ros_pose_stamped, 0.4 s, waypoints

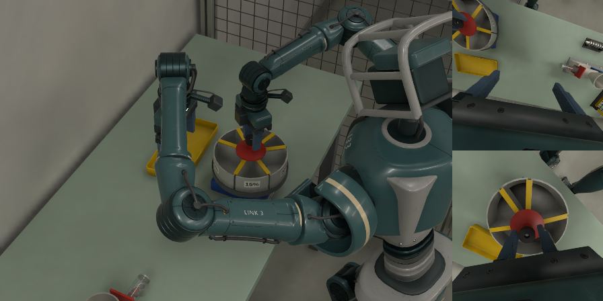R 420 24 155, 1 -1 -100, -93 36 -1, 40. L 401 299 346, 0 0 -100, -33 94 0, 110. Base. Camera -398 1015 1390, 48 -52 -71, -73 -68 1
right_pose: {position: {x: 0.4200, y: 0.0243, z: 0.1555}, orientation: {x: -0.567, y: 0.824, z: -0.004, w: 0.001}}
right_gripper: {position: 0.0397}
left_pose: {position: {x: 0.4009, y: 0.2986, z: 0.3465}, orientation: {x: 0.169, y: -0.986, z: 0.001, w: 0.000}}
left_gripper: {position: 0.1100}
base: {forward: 0.0000, left: 0.0000, turn_left: 0.000}

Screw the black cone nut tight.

right_pose: {position: {x: 0.4200, y: 0.0239, z: 0.1554}, orientation: {x: -0.865, y: 0.502, z: -0.005, w: -0.001}}
left_pose: {position: {x: 0.4010, y: 0.2987, z: 0.3468}, orientation: {x: 0.169, y: -0.986, z: 0.001, w: 0.000}}
base: {forward: 0.0001, left: -0.0001, turn_left: 0.000}
